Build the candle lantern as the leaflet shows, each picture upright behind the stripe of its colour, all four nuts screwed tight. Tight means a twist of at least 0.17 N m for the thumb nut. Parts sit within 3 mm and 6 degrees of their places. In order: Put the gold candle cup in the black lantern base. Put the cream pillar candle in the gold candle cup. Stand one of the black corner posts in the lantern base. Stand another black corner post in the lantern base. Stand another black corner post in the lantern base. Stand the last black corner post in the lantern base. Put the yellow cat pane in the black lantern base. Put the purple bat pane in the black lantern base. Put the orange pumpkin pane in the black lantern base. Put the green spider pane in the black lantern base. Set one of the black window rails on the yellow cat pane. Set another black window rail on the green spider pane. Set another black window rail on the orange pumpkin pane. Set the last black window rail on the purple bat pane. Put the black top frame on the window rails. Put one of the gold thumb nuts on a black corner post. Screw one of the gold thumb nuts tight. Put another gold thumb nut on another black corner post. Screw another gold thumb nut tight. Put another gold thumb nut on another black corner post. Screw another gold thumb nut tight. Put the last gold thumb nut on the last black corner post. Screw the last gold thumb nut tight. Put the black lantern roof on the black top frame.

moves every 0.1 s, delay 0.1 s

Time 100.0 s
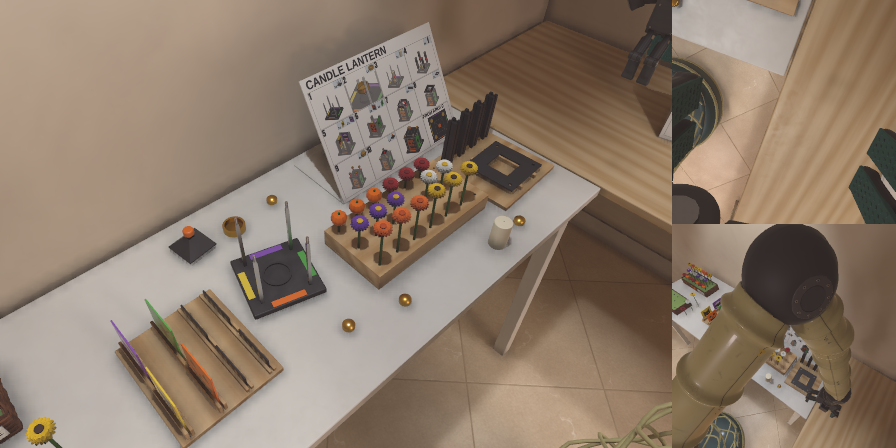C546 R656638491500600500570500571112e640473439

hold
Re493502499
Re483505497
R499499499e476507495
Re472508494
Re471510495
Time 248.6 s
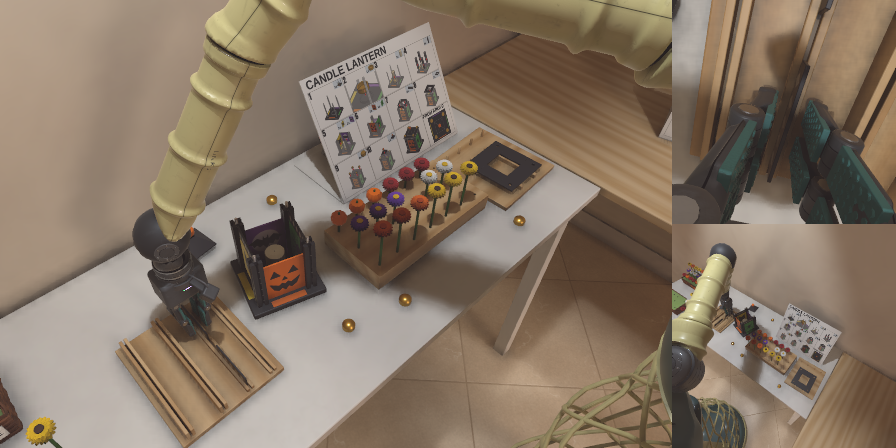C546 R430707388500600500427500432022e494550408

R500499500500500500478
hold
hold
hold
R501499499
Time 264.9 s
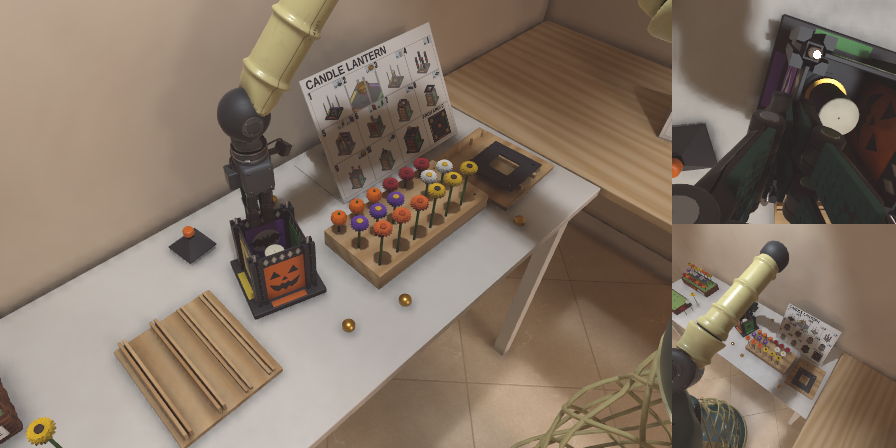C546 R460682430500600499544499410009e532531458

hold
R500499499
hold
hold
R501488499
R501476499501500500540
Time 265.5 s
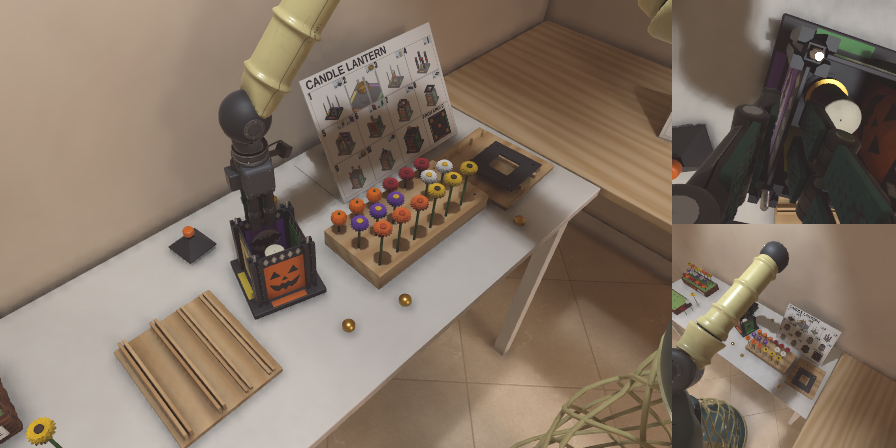C546 R460682430500600499544499410018e533530459

R500471499501500500540
R500472498500500500540
R500483499500500499529
hold
R500500500
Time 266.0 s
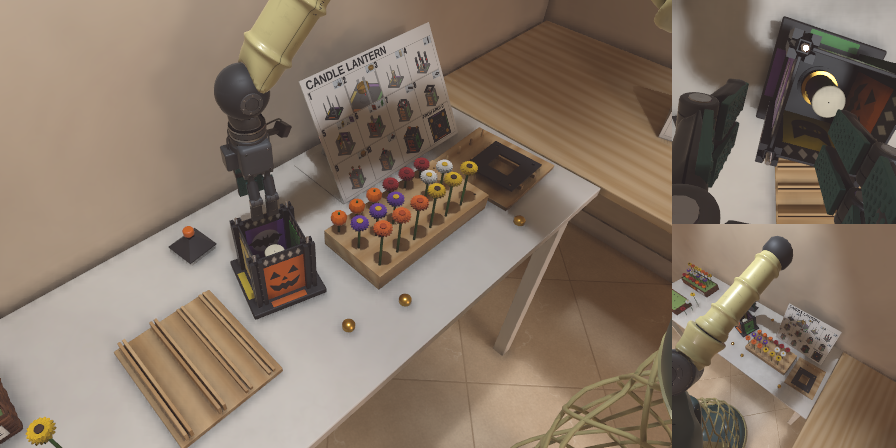C546 R461669429500600500544500410066e537524460

R500500500
R501499500
hold
R500499499
hold
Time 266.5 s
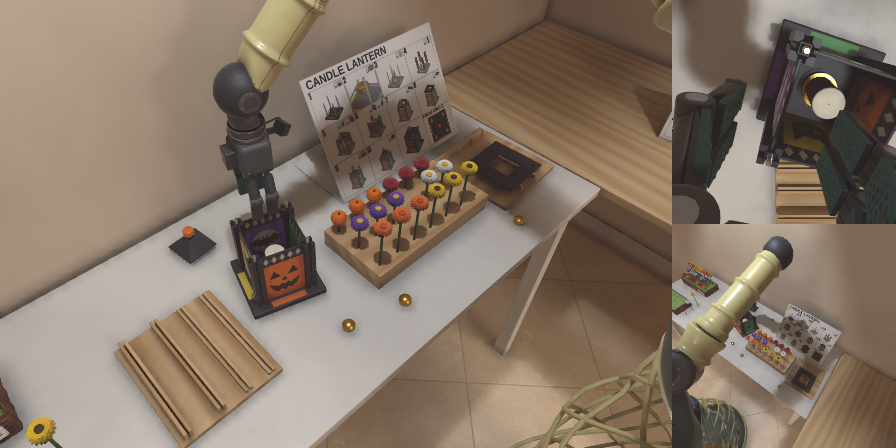C546 R461670430500600500544500410066e537524460

R500500499
hold
B500500494
B500500482
B500500468
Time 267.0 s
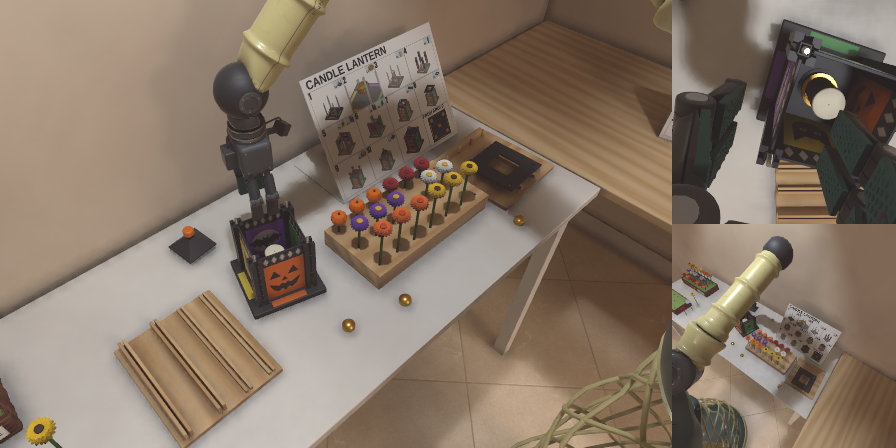C546 R462670432500600500543500410066e541524463

R502499502 B500500456
R503499502 B500500446
R502499501500501501500 B500500437
B500500431
R501499500500500500500e499498499 B500500427
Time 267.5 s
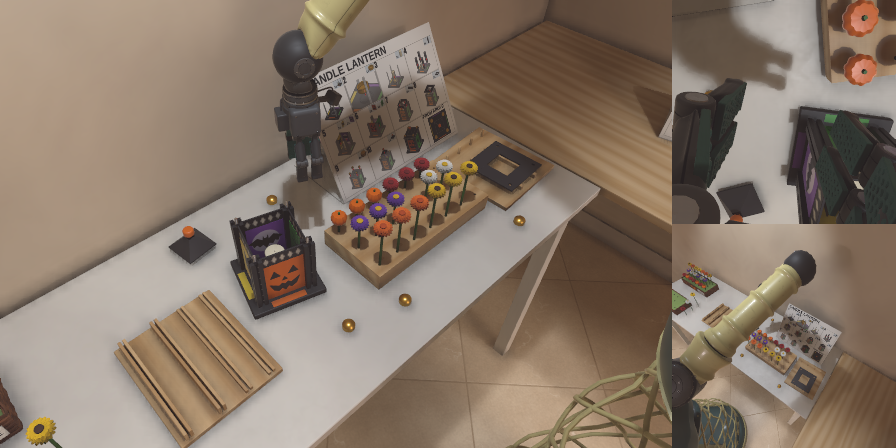C546 R489670464500600500524500403066e576524479

B500500424
R501500499 B500500425
B500500429
B500500434
B500500442
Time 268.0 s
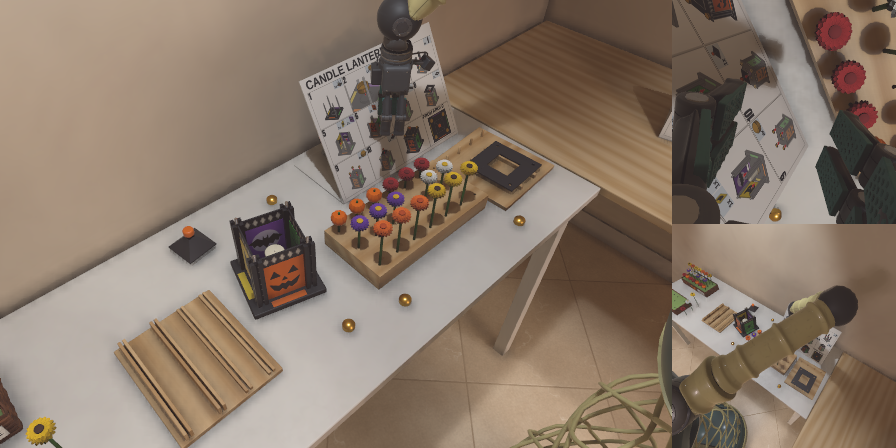C546 R537670498500600500496500400066e623524489

B500500452
R498499499 B500500464
B500500477
R497500498 B500500489
R497500498
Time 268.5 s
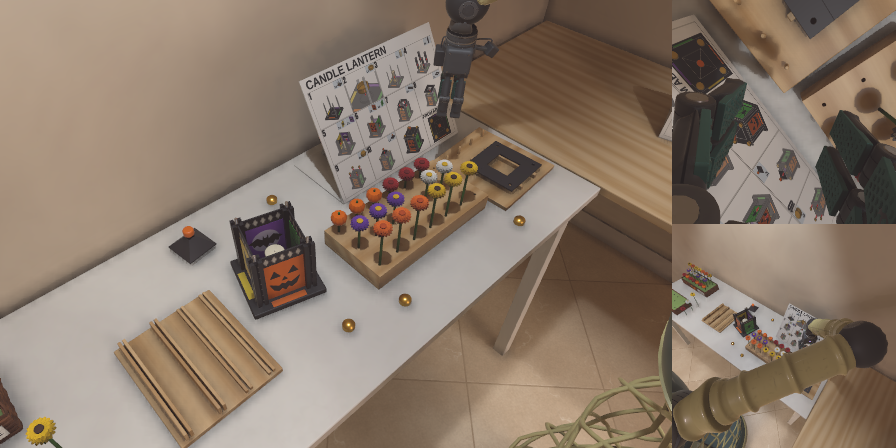C546 R565670510500600500482500402066e644524489

hold
hold
hold
R510505496500494500500 B500500500
R520512492500487500500
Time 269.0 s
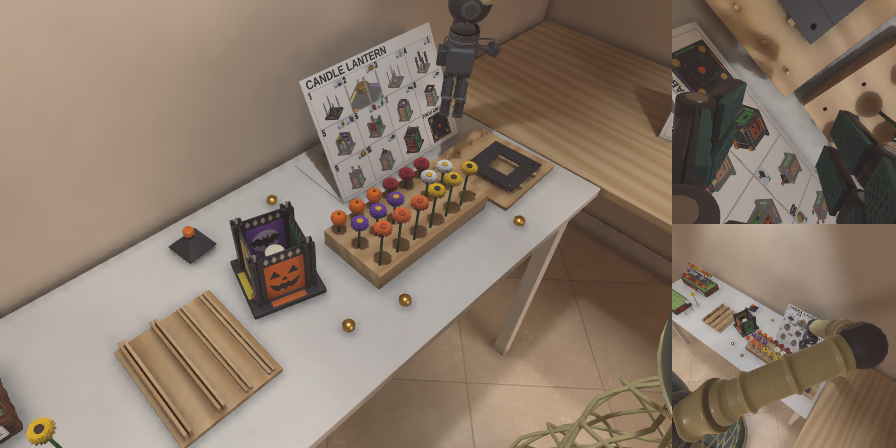C546 R565670510500600500483500401066e645524490

R531519488500482500500
R538523485500478500500
R542525484500476500500
R541525484500475500500
R541526485500475500500e523511502
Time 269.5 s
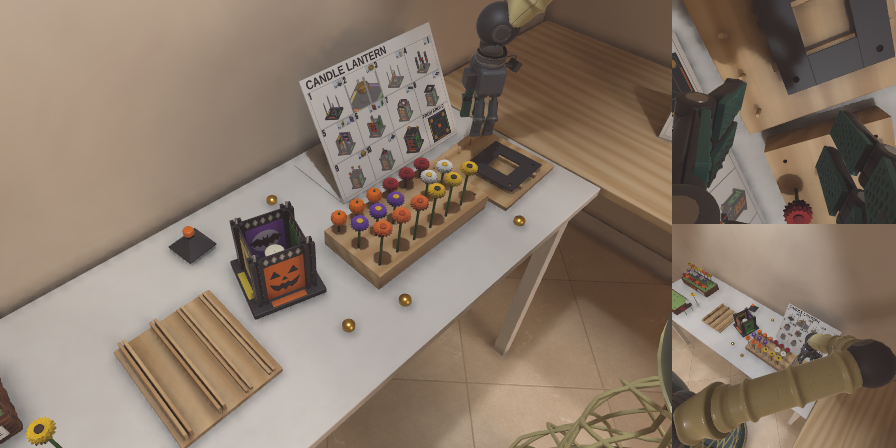C546 R584682503500600500522500402066e658530492

R541525486500476500500e521510501
R541523485500475500500
R540522485500476500500
R533519487500480500500
R525515489500485499500
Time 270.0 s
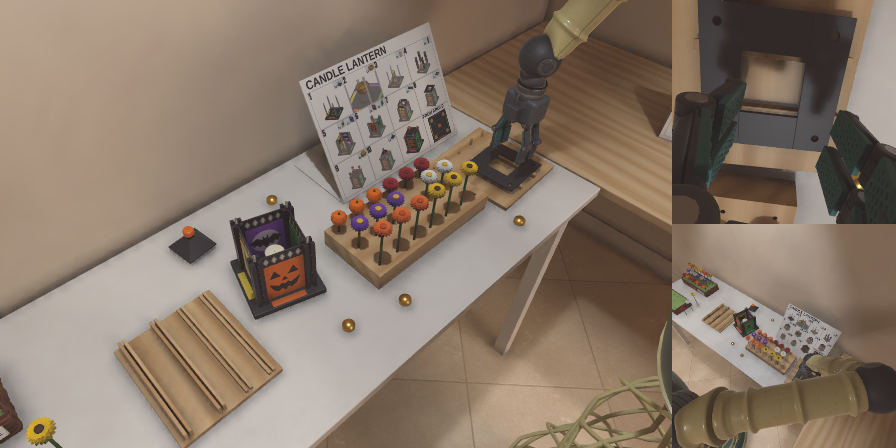C546 R606695496499600500563500423066e670535492

R513507494
R504502497500498499500
hold
hold
R499509500500501500490
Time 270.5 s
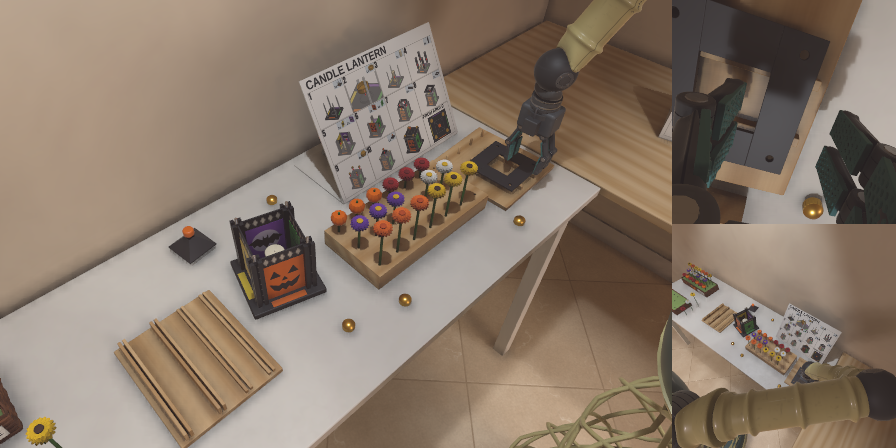C546 R611698493500600500571500430066e670536492

R498520499
R498523499
R499519499
R500510499
R500502499
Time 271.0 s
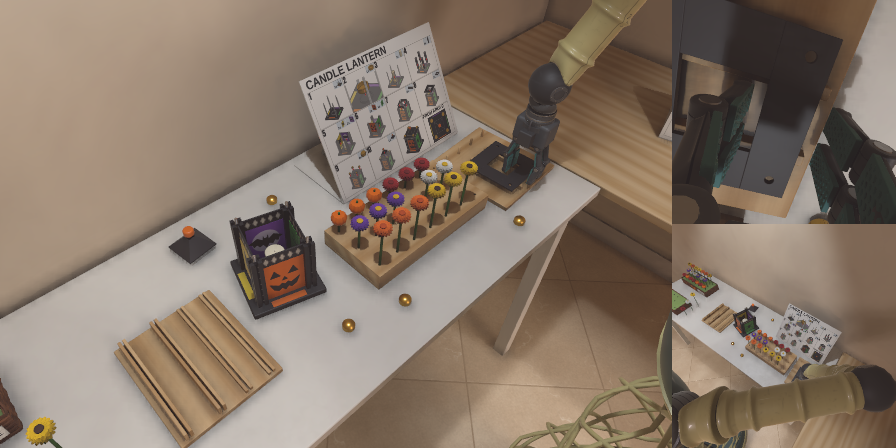C546 R611708493501600500571499429056e665543494

hold
R499500500500500500460
R499500500500500500460
R500500500500500500460
R500500499
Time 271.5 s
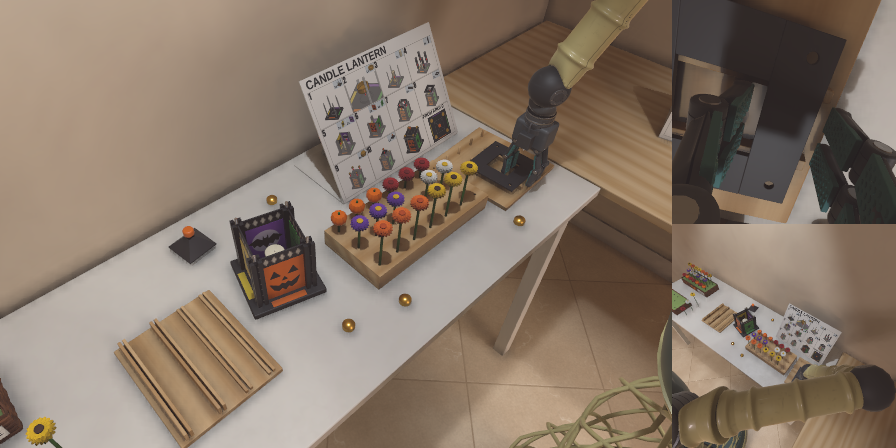C546 R610708493500600500570500429056e665543494

hold
hold
R500500499500500500460
R500501499500500500463
hold
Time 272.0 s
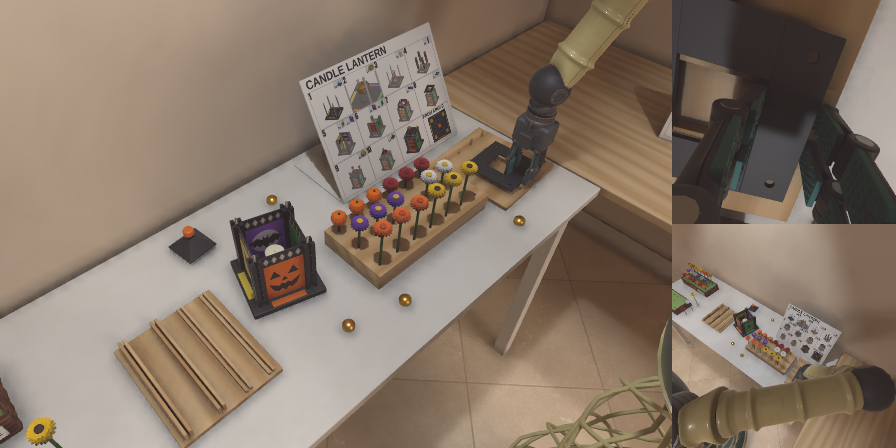C546 R610708493500600500570500429038e665543494

hold
hold
R500492500
R500483500
R499476500
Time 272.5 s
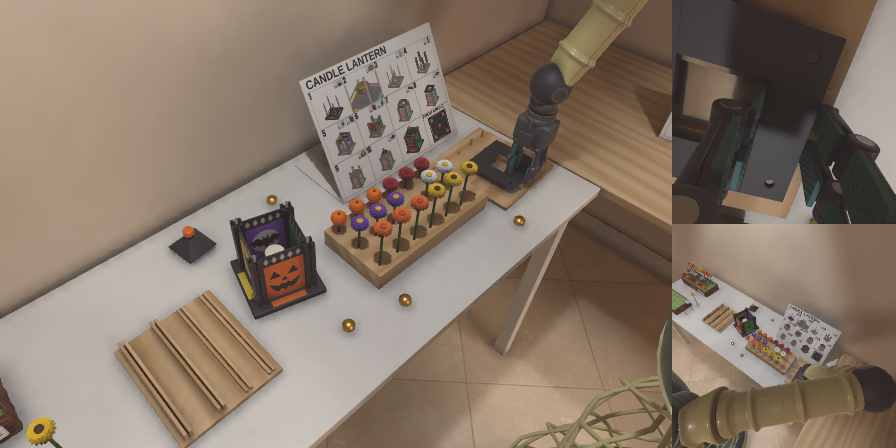C546 R610704494500600500570500429038e667540493

R500473499
R500474499
R500479500
R500488500
hold
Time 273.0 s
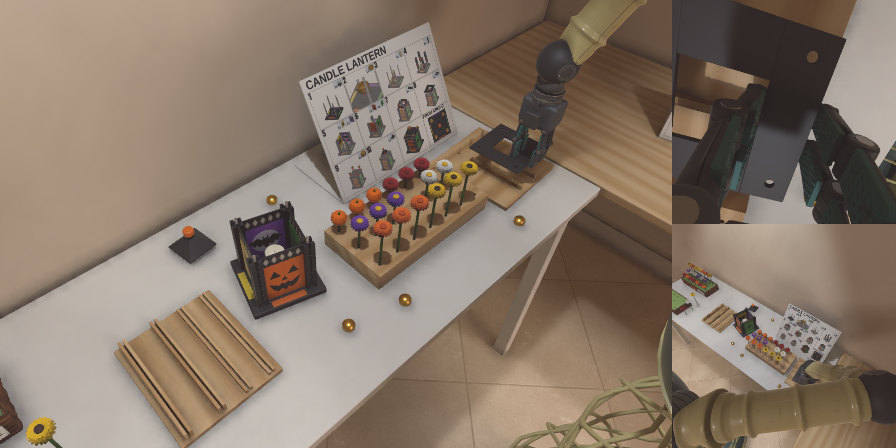C546 R611693494500600500570500429038e673532491

R500499499
hold
hold
hold
R490489494
R479478488500501500500e493486497
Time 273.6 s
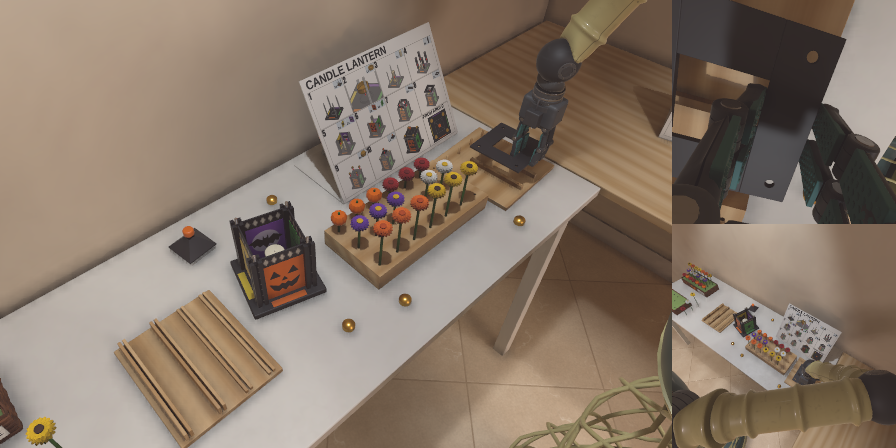C546 R610693493500600500570500429038e672531490

R470468483501502500500e488482496
R466464479501502500500
R463464476500503500500
R461467476499503500500
R458473475500503500500
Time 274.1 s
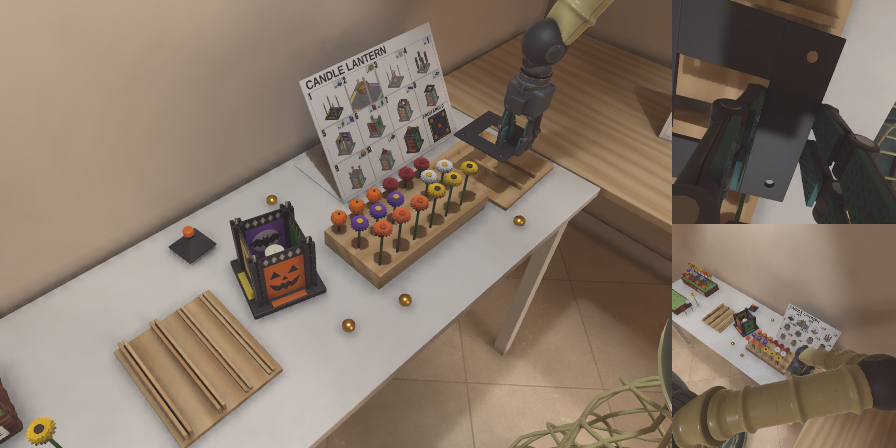C546 R593676483500600500567500426038e662519488

R456480473500503500500
R454487472500503501500
R452491472500503501500
R451496470500503501500
R451499470500503501500
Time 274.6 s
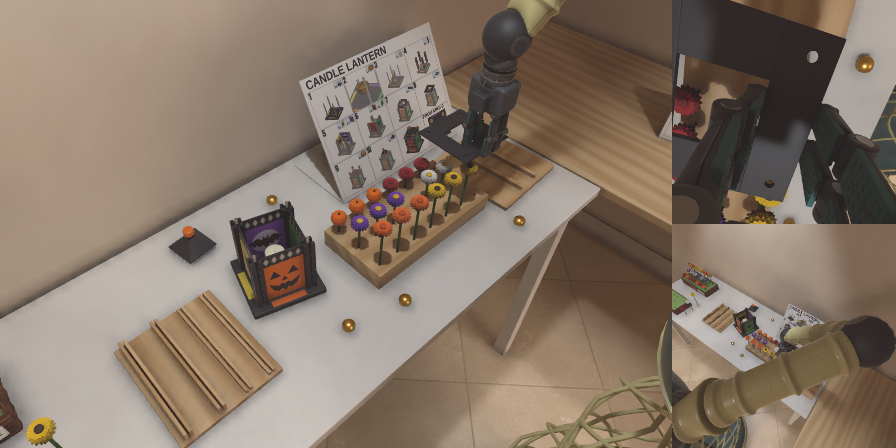C546 R569667468501600500563500422038e637514485

R451500471500503501500
R451499471500503501500
R451498471500503501500
R452497469500503501500
R453497469500503501500
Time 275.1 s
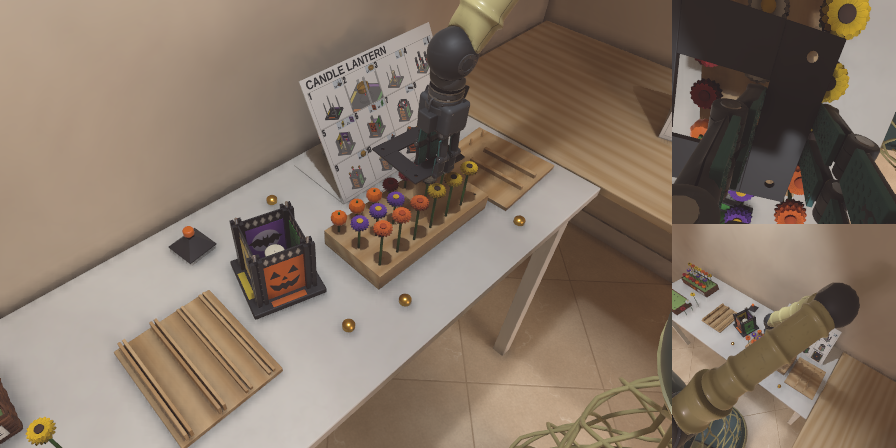C546 R542667451501600500558500419038e609516478

R453497470500503501500
R453497471500504501500e458503481
R452497471500504501500e458504479
R451498471500503501500e459506478
R451499471500503501500
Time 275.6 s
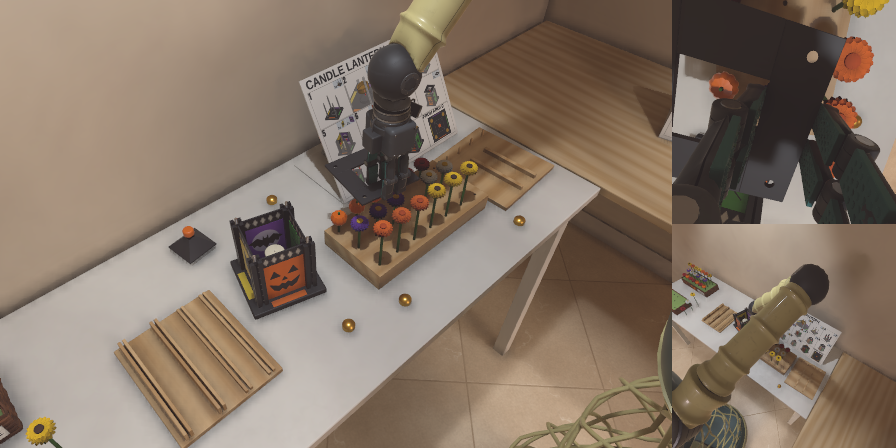C546 R516666435501600500552500415038e585519468

R452498472500503501500
R453498472500503501500
R453498471501503501500
R453498470501503501500
R452500470500503501500
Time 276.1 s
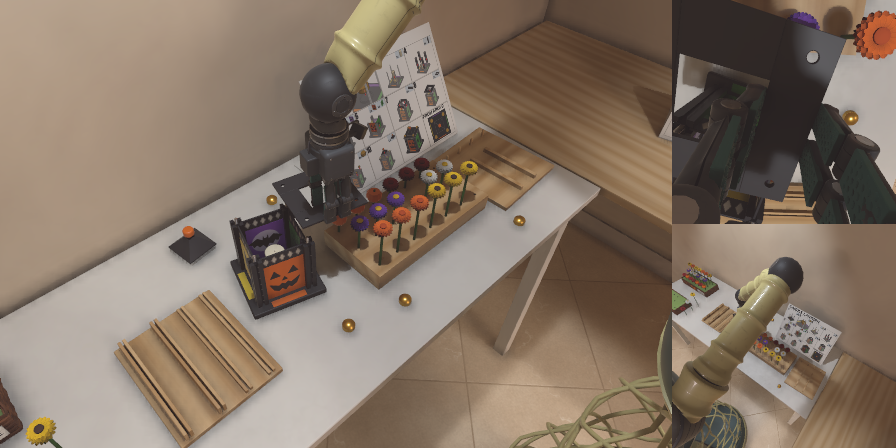C546 R490666419501600500547500412038e566525455

R455504471500503501500e467516473
R467512479e473516477
R481517487501501501500e481516485
R492513495500501501500e491511494
R498506500
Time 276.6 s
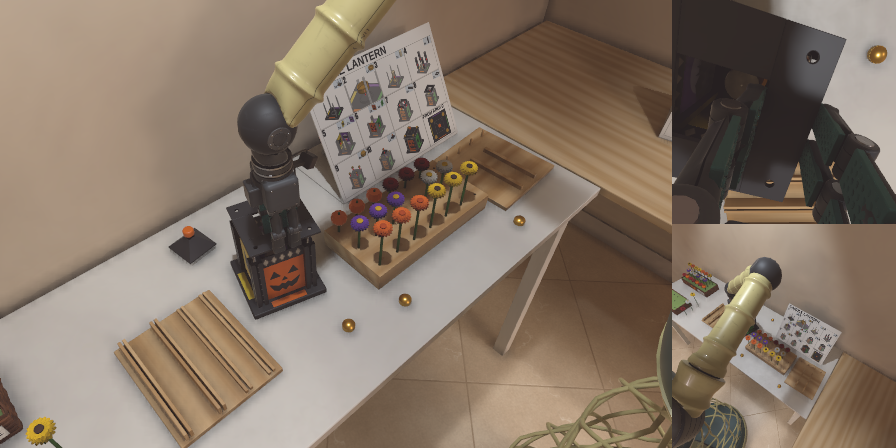C546 R472672407501600500544500410038e554535445

R501502502
R501502501
hold
hold
hold
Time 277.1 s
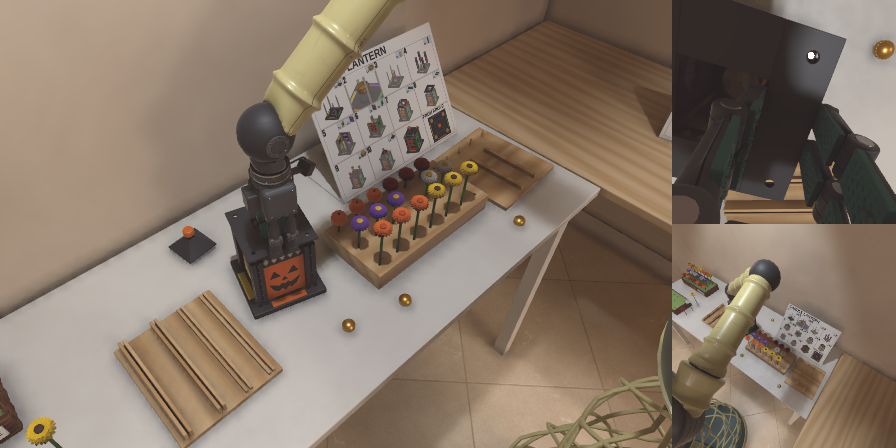C546 R472673407500600500544500410038e554535445

hold
hold
hold
R501499500
hold
hold
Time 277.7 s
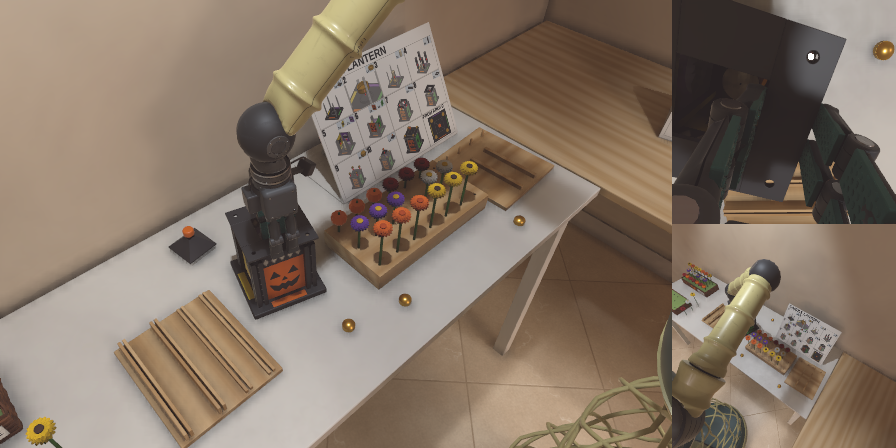C546 R472673407500600500544500410038e554535446

hold
R499501500
R499502500
R500504499501500500500
R500506499
hold
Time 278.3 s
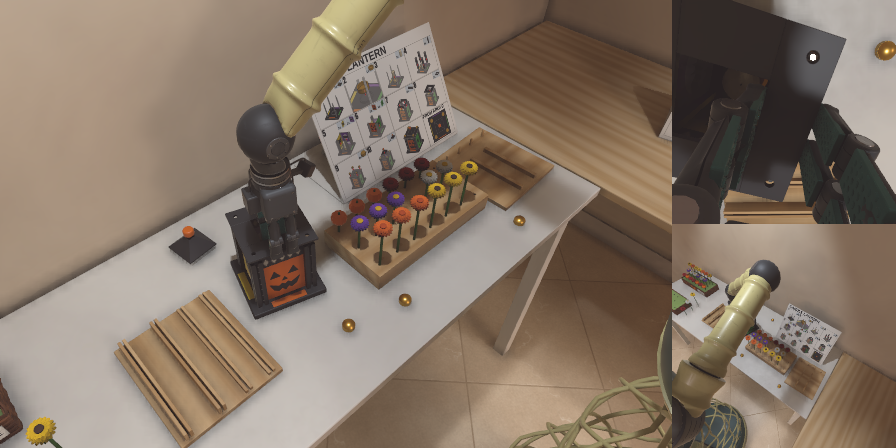C546 R472675407500600500544500410038e553537445

hold
hold
R501499500
R500500500
R500503500
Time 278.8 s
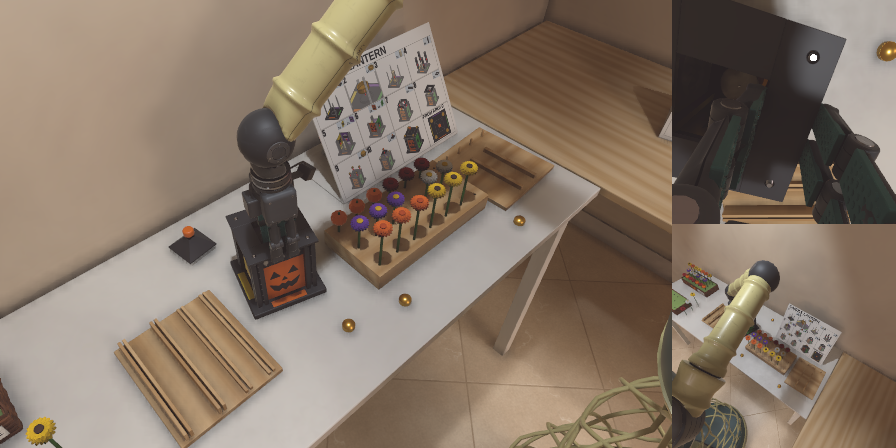C546 R472676407500600500544500410038e553537445

R501507500500500500515
R501505500500500500514
hold
hold
R500500500
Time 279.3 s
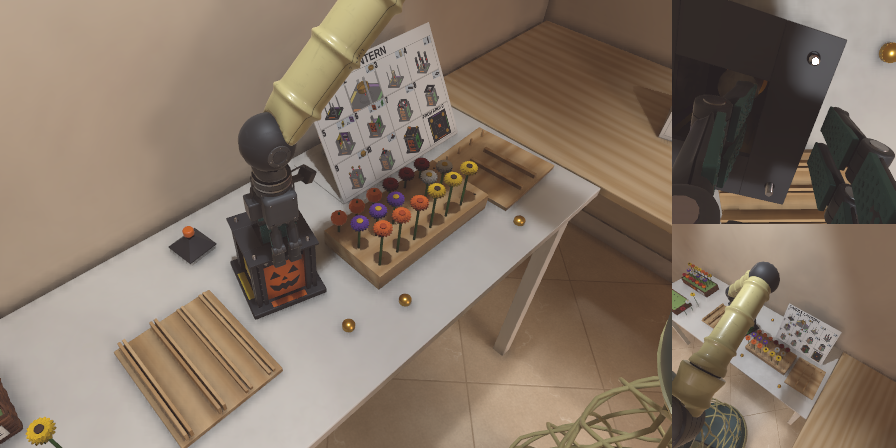C546 R472678407500600500544500410052e552538445

hold
hold
hold
R502488501500499500500
R508477503500497500518
R525479510500492500500
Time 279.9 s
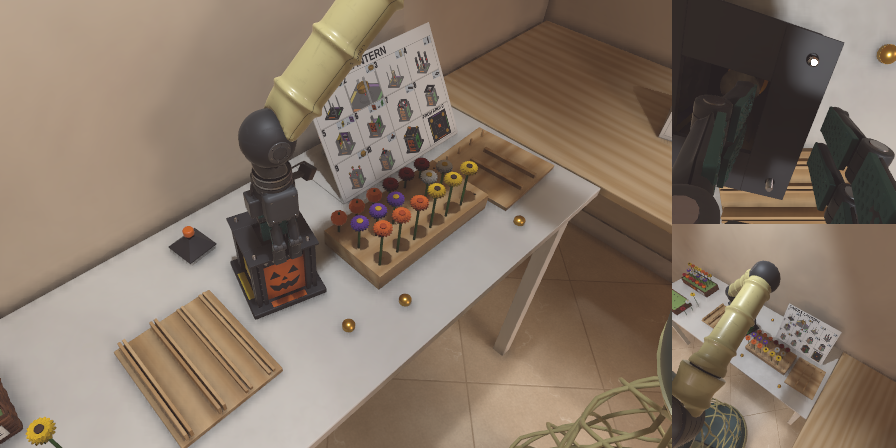C546 R474673408500600500545500411053e555534447

R542489516500487500500e527478521
R550495519500484500500
R552499520500484500500
R552501519499484499500
R552500518500483499500
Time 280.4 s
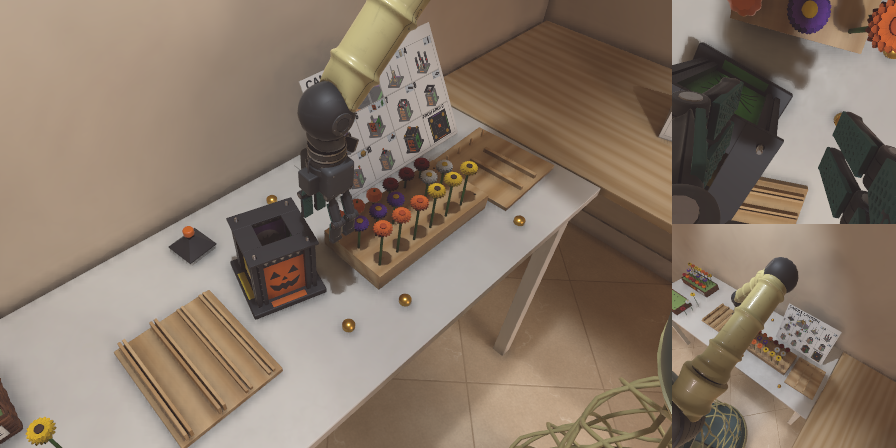C546 R499670418499600500568501427070e572525460

R552499519500483499500
R552498519500484499500
R552499520500484499500
R550499520500483499500e537490518
R550499519500484499500
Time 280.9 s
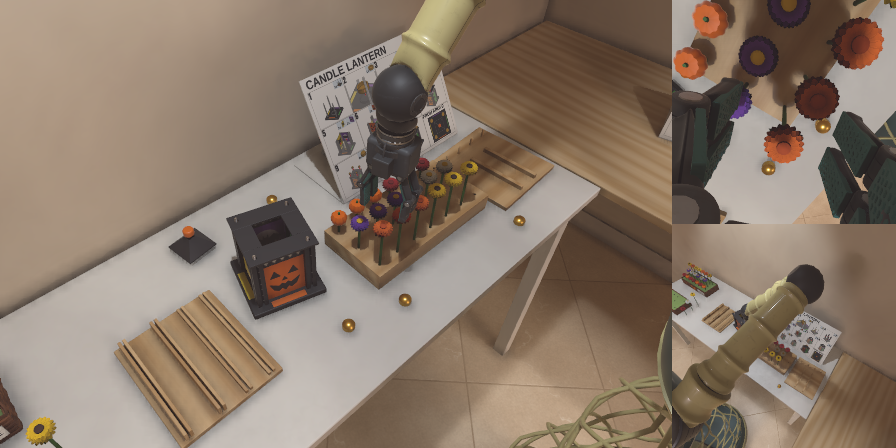C546 R528669429499600500588501453070e592519472

R550499519500484499500
R551500518500484499500
R552500518500484499500
R551500518500484499500
R551500518501483499500
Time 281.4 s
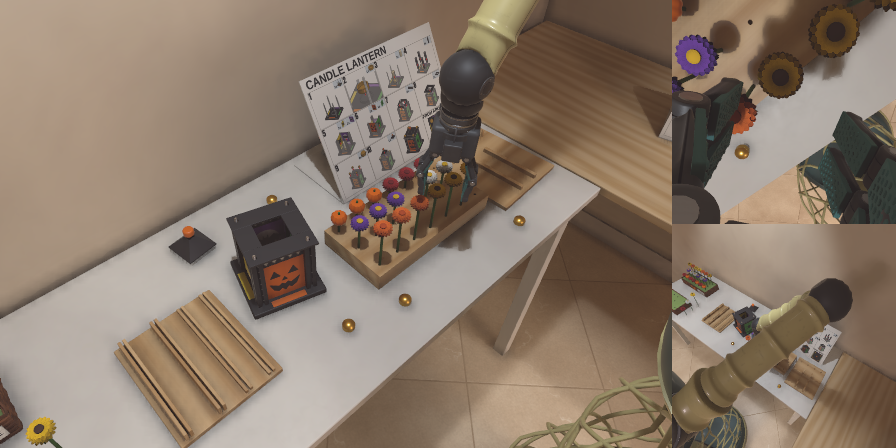C546 R556669440500600500598500482070e616515481

R551500518501483499500
R550501519500484499500
R549507519500484499500
R548514519500485499500
R545522518501486499500
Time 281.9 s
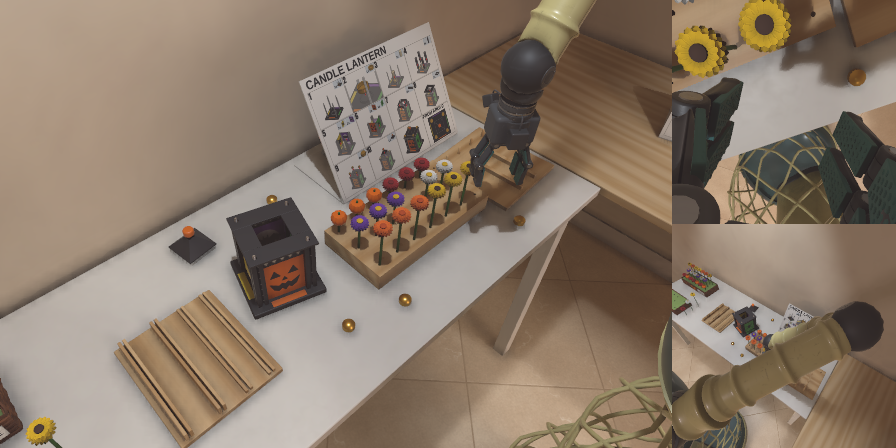C546 R583672450500600499599501513070e639514485

R541530516501487499500
R535538513500489499500e515528512
R530542511500490500500
R524537509501492500500
R518527506501494500500
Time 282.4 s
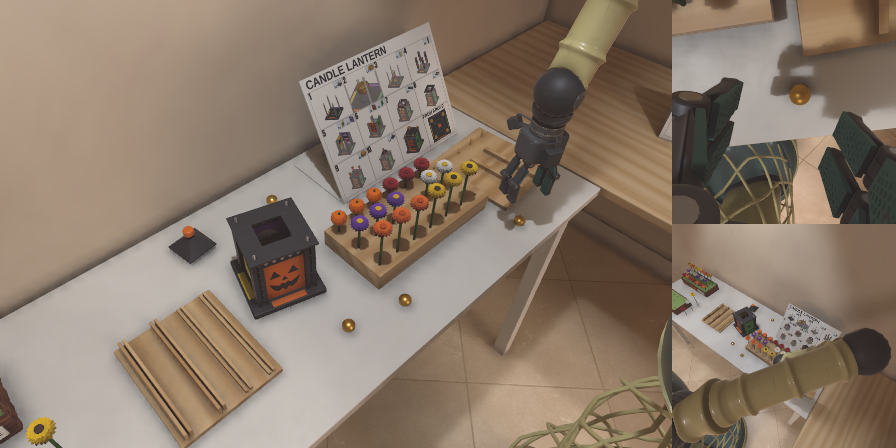C546 R601692457500600500594500533070e648528491

R509513503
hold
R500499499
hold
R500502500500500500473
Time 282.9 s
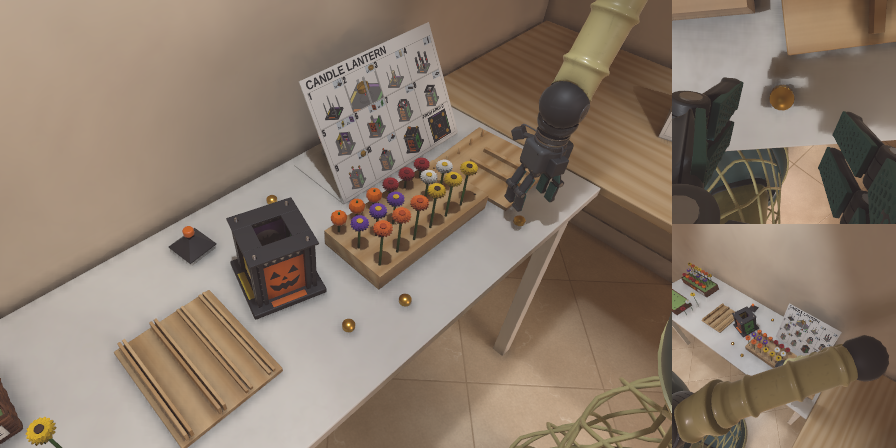C546 R604696458500600500593500535070e649531492

R499511500
R498520500e496522505
R498528501e495529506
R500532501e495532506
R500528501500500500500e497528505
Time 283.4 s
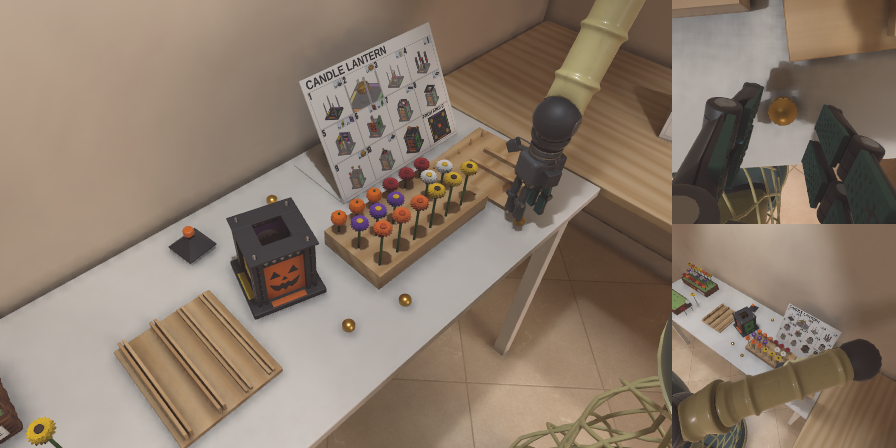C546 R603708459500600500593500536043e646543495

R500520500
R500510499
hold
hold
R500499500500500500469
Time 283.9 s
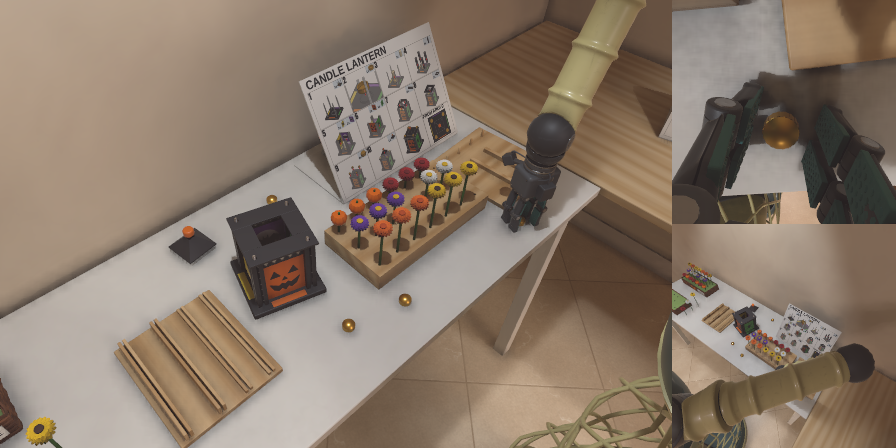C546 R603713459500600500593500536043e645549495

R500500500
hold
hold
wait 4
R499499499
hold
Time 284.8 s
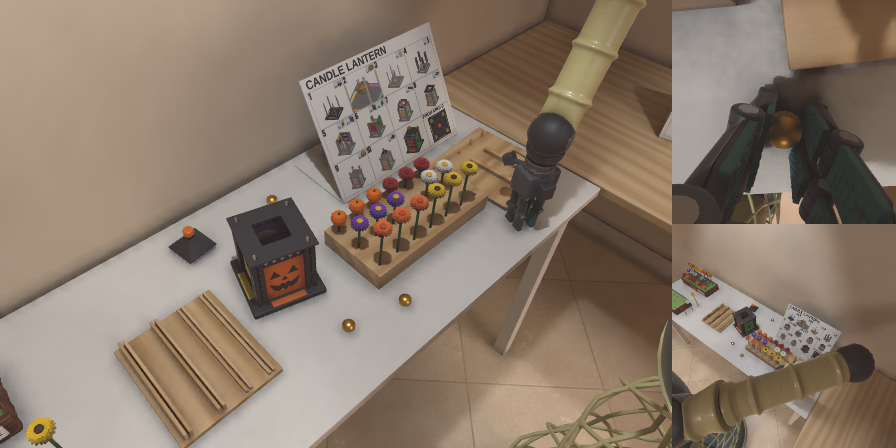C546 R603713459500600500593500536022e645549495

hold
hold
R500486500
R499471500
R498464499e507467494
R499467498e506468494
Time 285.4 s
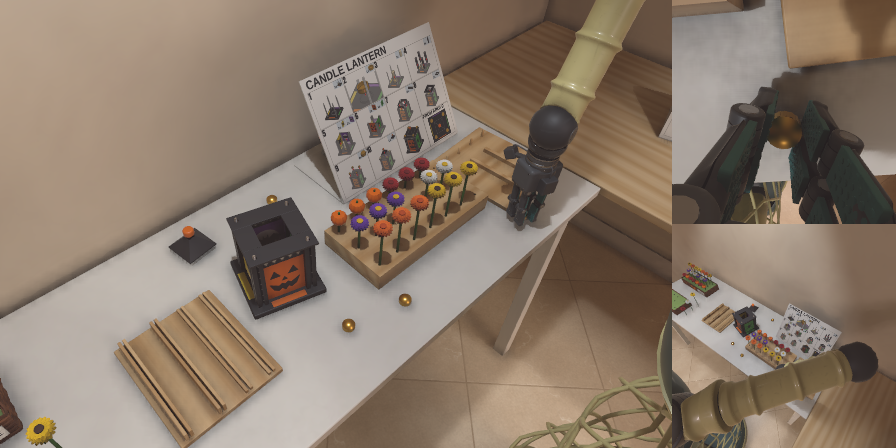C546 R603705459500600500593500536022e647539494

R500480499e500481495
Re497493498
R500500500
hold
R498498498
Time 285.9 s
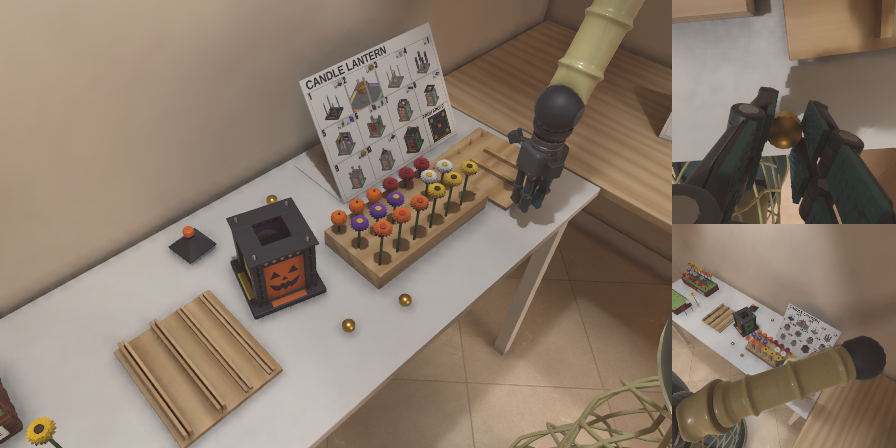C546 R603698459500600500593500536022e647534493

R491490496500498500500
R481481493500495500500
R471473489500493500500
R465467485500492500500e463467485
R463465483500491500500e460464481
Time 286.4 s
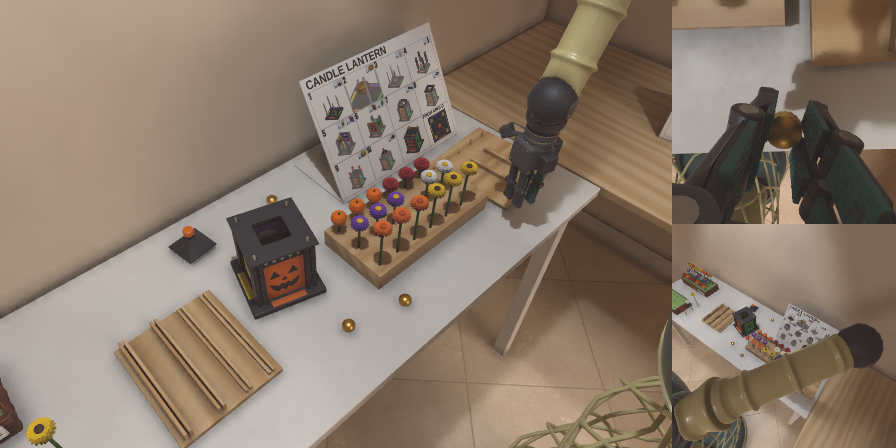C546 R593689455500600500590500543022e635522488

R462466484500490500500e458463477
R461468486500490500500e460465475
R460470486500490500500e463468474
R457478484500489500500e461478476
R454486482500488500500e461489480
